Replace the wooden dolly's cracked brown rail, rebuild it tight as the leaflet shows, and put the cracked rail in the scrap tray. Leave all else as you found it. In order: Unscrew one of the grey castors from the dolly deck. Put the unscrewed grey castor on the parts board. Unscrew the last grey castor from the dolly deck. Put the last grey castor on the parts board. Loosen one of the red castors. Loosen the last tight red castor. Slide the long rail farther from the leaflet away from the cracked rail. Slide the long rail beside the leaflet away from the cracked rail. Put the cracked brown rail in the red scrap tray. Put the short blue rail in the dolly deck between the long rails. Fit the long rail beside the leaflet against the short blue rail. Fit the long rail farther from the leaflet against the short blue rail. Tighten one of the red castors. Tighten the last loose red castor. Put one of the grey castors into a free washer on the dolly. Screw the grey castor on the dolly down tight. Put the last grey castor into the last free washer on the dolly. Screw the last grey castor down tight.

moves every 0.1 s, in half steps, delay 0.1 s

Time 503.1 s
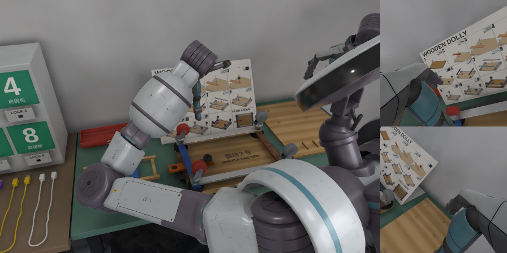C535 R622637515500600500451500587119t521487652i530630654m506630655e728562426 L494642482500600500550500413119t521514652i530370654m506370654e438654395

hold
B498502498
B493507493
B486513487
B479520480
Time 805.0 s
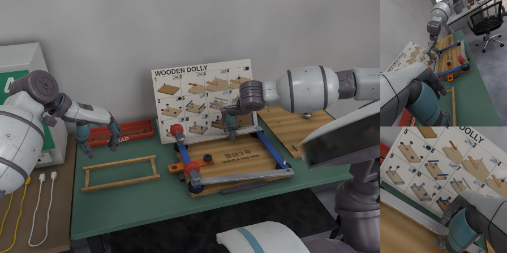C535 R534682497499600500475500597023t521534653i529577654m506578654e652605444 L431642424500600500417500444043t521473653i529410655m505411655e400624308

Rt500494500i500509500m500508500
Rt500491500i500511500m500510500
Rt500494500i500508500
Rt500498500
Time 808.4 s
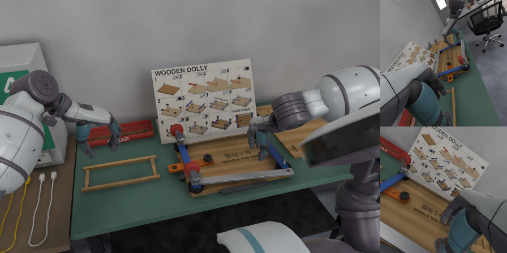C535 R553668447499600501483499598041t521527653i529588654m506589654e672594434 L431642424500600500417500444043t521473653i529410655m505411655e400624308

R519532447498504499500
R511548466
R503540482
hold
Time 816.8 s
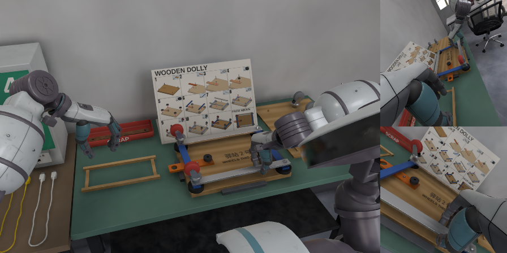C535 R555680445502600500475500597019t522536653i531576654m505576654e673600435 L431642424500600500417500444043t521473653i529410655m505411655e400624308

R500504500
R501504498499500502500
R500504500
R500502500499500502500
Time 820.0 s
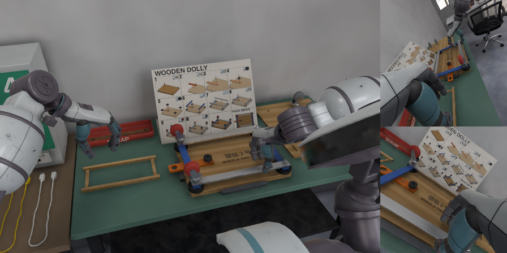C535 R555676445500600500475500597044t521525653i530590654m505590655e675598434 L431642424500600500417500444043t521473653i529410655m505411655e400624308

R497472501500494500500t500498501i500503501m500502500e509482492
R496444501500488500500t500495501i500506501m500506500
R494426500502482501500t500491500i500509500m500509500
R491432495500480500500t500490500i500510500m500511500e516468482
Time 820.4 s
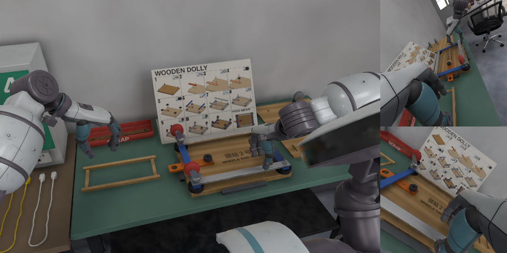C535 R554670446500600500471500596049t521523654i530593655m505592655e676595433 L431642425500600500417500444043t521473653i529410655m505411655e400624308

R478440491500474500500t500489500i500511500m500511500
R462448486500468500500t500492500
R452460481500462500500
R444468478500460500500e477486507
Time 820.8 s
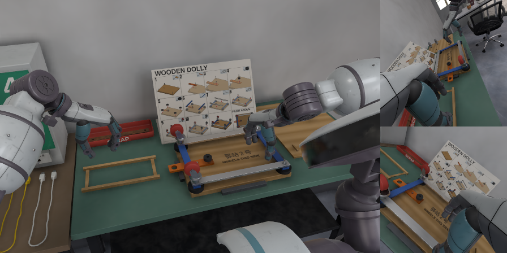C535 R549657443500600500451500587074t521511654i530606655m505606655e677589431 L431642424500600500417500444043t521473653i529410655m505411655e400624308

R440478477497460501500
R439484479497460501500
R439490479499460502500e466498515
R439492479499460502500
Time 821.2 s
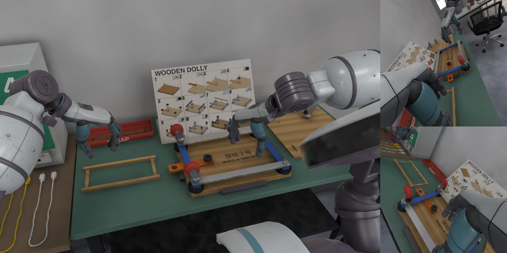C535 R537652439501600500428500570076t521510653i530606655m505606655e670588434 L431642424500600500417500444043t521473653i529410655m505411655e400624308

R439496475499460502500
R437498474499460502500
R436498476499460502500e450506520
R436498478497460501500
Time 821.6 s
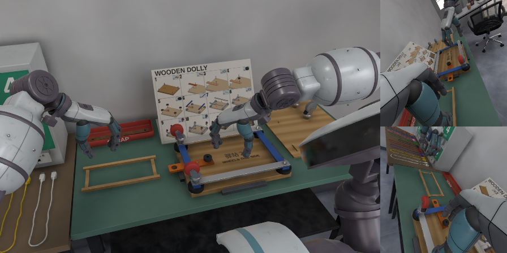C535 R526651434500600500413500550076t521510653i530606655m505606655e663588437 L431642424500600500417500444043t521473653i529410655m505411655e400624308

R436498478499460502500
R436500476499460502500
R436496476499460502500e440514519
R437496474498462499500
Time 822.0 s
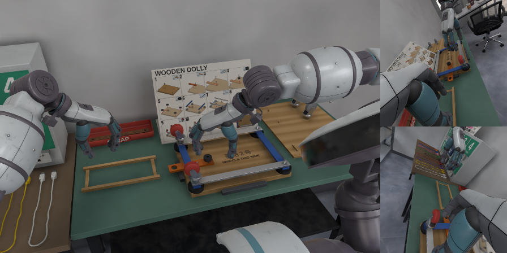C535 R511650429500600500402500519076t521510653i530606655m505606655e648591442 L431642424500600500417500444043t521473653i529410655m505411655e400624308

R435496473500462500500
R435498473499462502500
R434504475499466502500e428526515
R436510476500470500500 Le500504500
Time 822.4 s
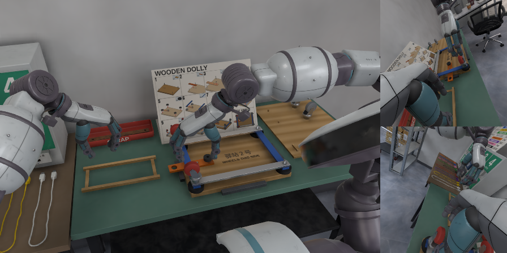C535 R497650424500600500400500492076t521510653i530606655m505606655e634596446 L431642424500600500417500444043t521473653i529410655m505411655e400624308

R444522478500474500500
R455532482500480500500e447532509
R473522492499490502500
hold
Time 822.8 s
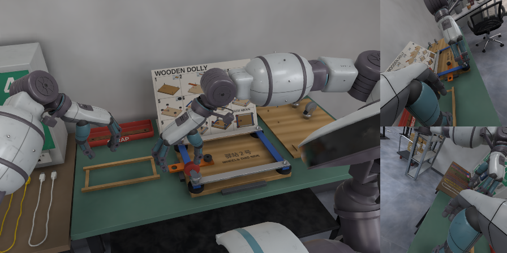C535 R487654420501600500403501475076t521510653i530606655m505606655e622601447 L431642424500600500417500444043t521473653i529410655m505411655e400625309

R502500501
R503500499500500500500
R500504500
R500512500
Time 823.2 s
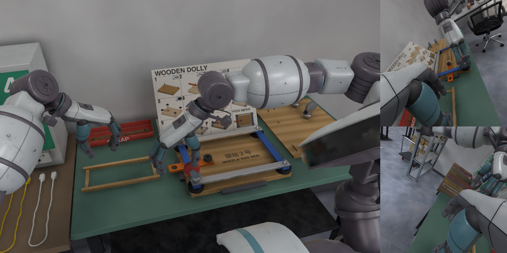C535 R487655419500600500403500475076t521510653i530606655m505606655e623601447 L431641424500600500417500444043t521473653i529410655m505411655e400625309

R500522500
R502526501
R500526500e502508501
R499526502 Le500496500
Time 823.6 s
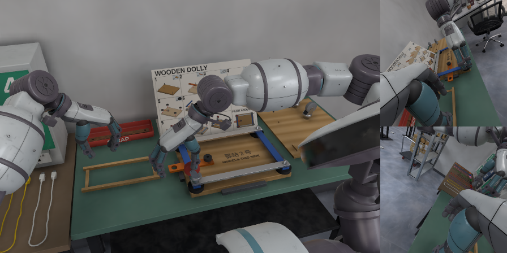C535 R487659419500600500403500475076t521510653i530606655m505606655e623604448 L431642424500600500417500444043t521473653i529410655m505411655e400624308

R497522501e499510502
R490522505
R477502512
R477504514
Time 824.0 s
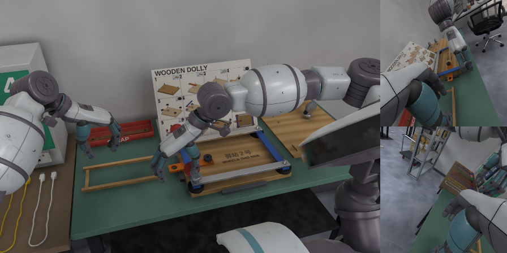C535 R485663420500600500403500475076t521510653i530606655m505606655e621605448 L431642424500600500417500444043t521473653i529410655m505411655e400624308

R478500516e479500500
R482500524
R487502527
R492500531t497500500
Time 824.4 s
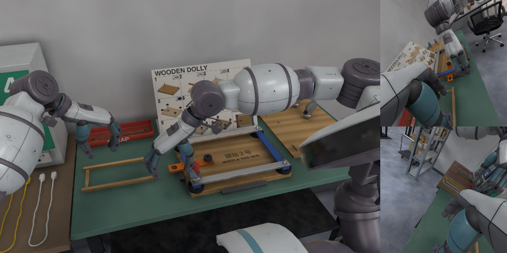C535 R481663423500600500403500475076t523510654i530606655m505606655e618606448 L431642424500600500417500444043t521473653i529410655m505411655e399625309

R497500530
R503500530
R508502528t497499499e508504500
R514502528
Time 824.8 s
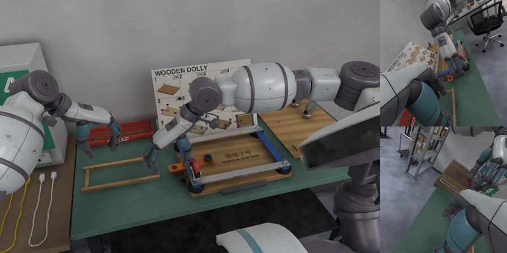C535 R480663429500600500403500475075t522511654i530606655m505606655e617608448 L431642424500600500417500444043t521473653i529410655m505411655e399625309

R519500525t498497499
R524502518
R526500512
R527502506t500497500
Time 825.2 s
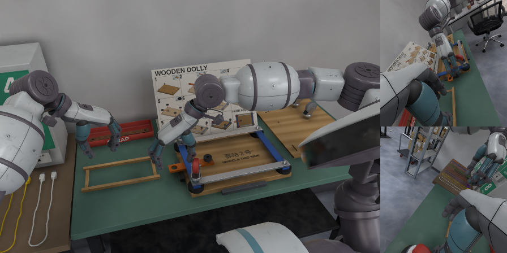C535 R484663434500600500403500475075t520511653i530606655m505606655e621609449 L431642424500600500417500444043t521473653i529410655m505411655e400624308

R530500505e530498499
R528500498t502497501
R527500494
R527502487
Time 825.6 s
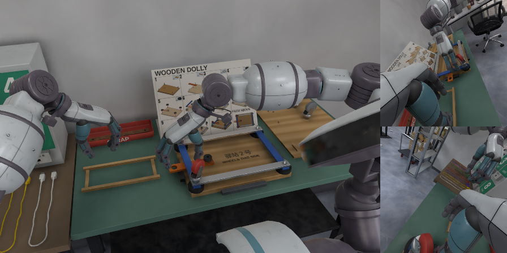C535 R490663435500600500403500475077t519509653i530606655m505606655e628609448 L431642424500600500417500444043t521473653i529410655m505411655e400624308

R524500482t502499500
R520498477t503500500
R515500473e513488498
R510500469
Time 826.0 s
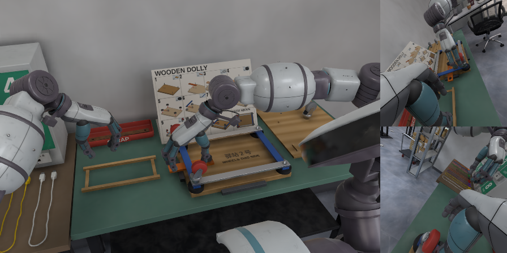C535 R494664432500600500403500475078t520508653i530606655m505606655e632609448 L431642424500600500417500444043t521473653i529410655m505411655e400624308

R504500468t502501500
R497498470
R492500472
R487500475t502502500
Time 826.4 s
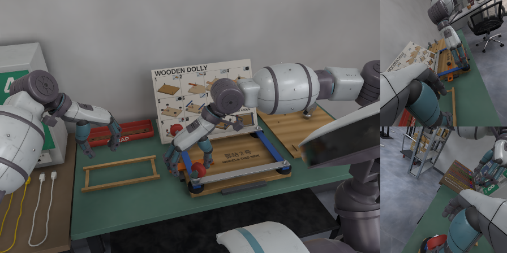C535 R495663425500600500403500475078t521508653i530606655m505606655e632607448 L431642424500600500417500444043t521473653i529410655m505411655e400624308

R482500478
R479500481t502503500e477492501
R476500484 Le500502500
R472500489
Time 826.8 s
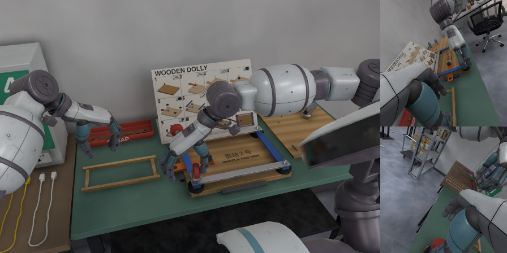C535 R492663421500600500403500475077t523508653i530606655m505606655e628606448 L431642424500600500417500444043t521473653i529410655m505411655e400625308

R468494496t500503500
R470504501t498503500
R470500508
R472500514
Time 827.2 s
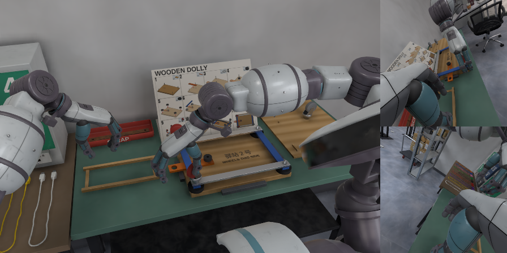C535 R486663420500600500403500475077t524509653i530606655m505606655e622605448 L431642424500600500417500444043t521473653i529410655m505411655e400624308

R476500518t497502500
R481500521
R486500525
R491500529
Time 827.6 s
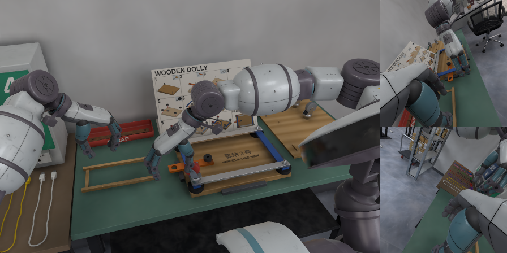C535 R481663424500600500403500475075t523511653i530606655m505606655e617607448 L431642424500600500417500444043t521473653i529410655m505411655e400624308

R494500527t497499500
R499500529
R504500526e508502500
R513500527t498498499
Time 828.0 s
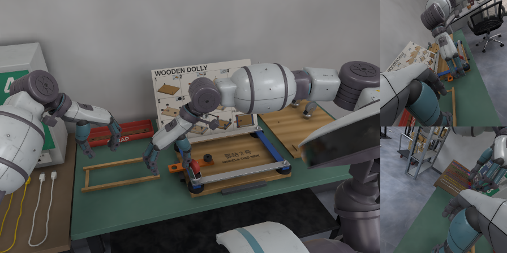C535 R480663429500600500403500475074t522512653i530606655m505606655e617608448 L431642424500600500417500444043t521473653i529410655m505411655e400624308

R516500524t498497499
R512502514
R506502506t499496500
hold
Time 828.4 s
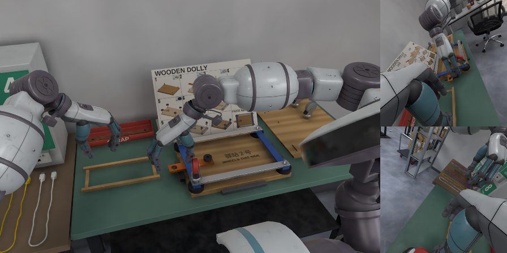C535 R482663433500600500403500475075t520511653i530606655m505606655e620609448 L431642424500600500417500444043t521473653i529410655m505411655e400624308

hold
Rt501497500
R499494497t502503501i500499500m500497500
R497476497t502505501i500496500m500495500
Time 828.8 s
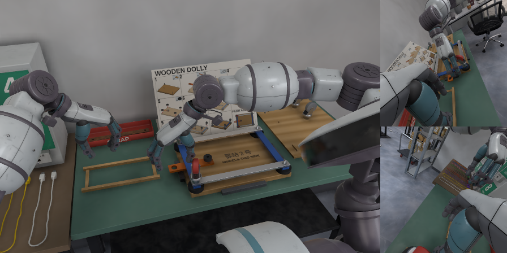C535 R483663433500600500403500475076t519510653i530606655m505606655e620609448 L431642424500600500417500444043t521473653i529410655m505411655e400624308

R497460495i500492500
R501454496500502500500t501504500i500491500m500495500e501472496
R509460497500506500500i500496500m500495500
R525470499500510500500t500503500i500497500m500495500
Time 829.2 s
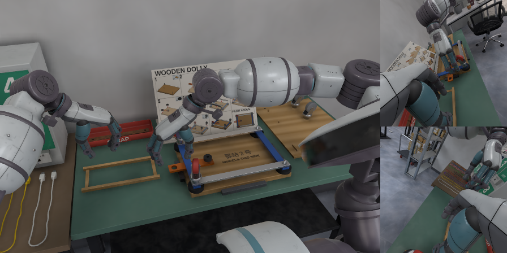C535 R482656432500600500403500476064t521515654i530598655m505600655e620604448 L431642424500600500417500444043t521473653i529410655m505411655e400624308

R538482499500514500500t500503500
R546492500500518500500t500504500e552476495
R547496498500518500500t500503499i500497499m500498499
R547502498498518499500i500500499m501500500
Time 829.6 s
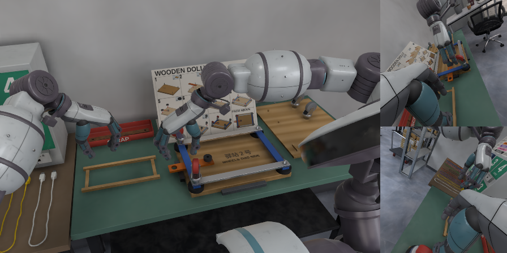C535 R490652432500600500401500487057t521519654i530596655m505597655e630599447 L431642424500600500417500444043t521473653i529410655m505411655e400624308

R544508499498518499500e549484492
R535516501500514500500m500501500
R525518499500510500500
R513512500
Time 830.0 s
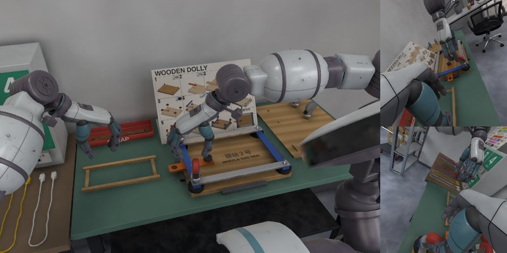C535 R498655432500600500400500498056t521520653i530596654m506596654e638598445 L431642424500600500417500444043t521473653i529410655m505411655e400624308

hold
hold
hold
R500514500500502500500t500502500i500498500m500498500
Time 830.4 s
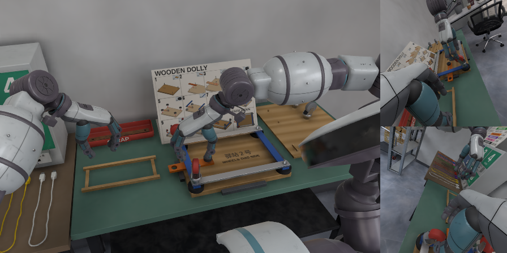C535 R499656432500600500400500499056t521520653i530596654m506597654e639598445 L431642424500600500417500444043t521473653i529410655m505411655e400624308

R503526499500504500500t500505500i500496500m500495500
R503532499500504500500
R500530500t500501500i500499500m501500500
R498530499500504500500t500509499i500494499m500498499e497506501
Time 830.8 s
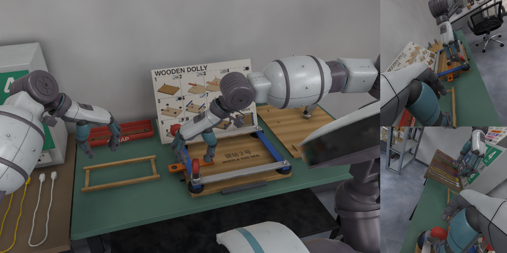C535 R500660432500600500400500501048t522524653i530593654m506592654e639600446 L431642424500600500417500444043t521473653i529410655m505411655e400624308

R501530498t500501500i500498500m500499500
R501530498500504500500t500505500i500497500m500497500
R501528498t500497501i500501501m500500501
R500518500500502500500
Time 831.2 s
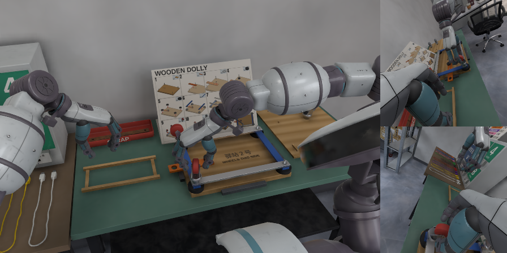C535 R500666432500600500400500503043t522527653i529590654m506591654e639601446 L431642424500600500417500444043t521473653i529410655m505411655e399625309

hold
R500500500t500498500
hold
Rt500502500i500498500m500498500
Rt500505500i500495500m500495500
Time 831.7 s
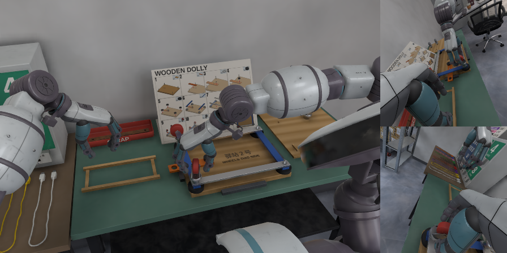C535 R500668431500600500400500504046t521525653i529591655m506592655e638603446 L431642424500600500417500444043t521473653i529410655m505411655e399625309

Rm500495500
Rt500504500i500495500m500495500
Rt500504500i500495500m500495500
Rt500504500i500495500m500495500
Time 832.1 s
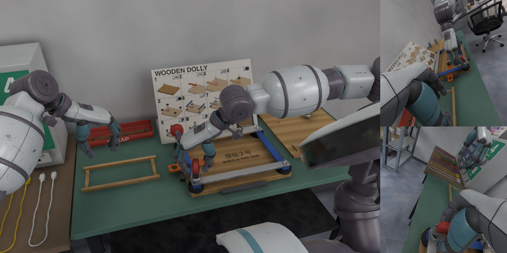C535 R500668431500600500400500504035t522530653i529585655m506586655e638603446 L431642424500600500417500444043t521473653i529410655m505411655e399625309

Rt500504500i500495500m500495500
Rt500504500i500495500m500495500
Rt500504500i501500500m500495500
Rt500504500m500500499
